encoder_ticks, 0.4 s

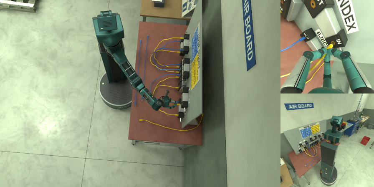R joints -25 52 45 48 -101 1, 573 423 240, 23 81 -53, 91 2 42, 1, tips 0 -9 154, 5 3 151, -10 6 154. Torso joints 762. Base. Camera 973 -48 2122, -29 10 -95, 25 97 3
1762,2643,2556,2591,901,2059,1,0,-9,154,5,3,151,-10,6,154,762,0,0,2048

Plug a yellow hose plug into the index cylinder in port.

1758,2662,2514,2588,919,2046,0,0,-2,150,0,0,148,0,-1,148,762,0,0,2048
